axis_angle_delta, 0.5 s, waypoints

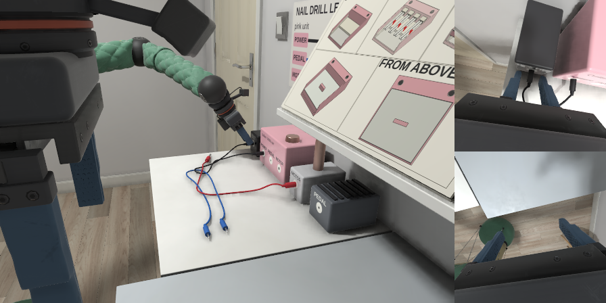R 476 -665 279, 0 0 -100, 0 -100 0, 110. L 848 90 57, 55 0 -83, 1 -100 0, 36. Base. Camera 531 -870 411, 23 90 -37, 97 -25 -1

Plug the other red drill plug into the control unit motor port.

right position: -0.1 0.0 0.0; rotation: -0.17 -0.98 0.04 0.1
left position: -6.1 -0.8 3.2; rotation: -0.04 0.17 0.98 24.0; gripper: 4.6
base: 0.0 0.0 0.0
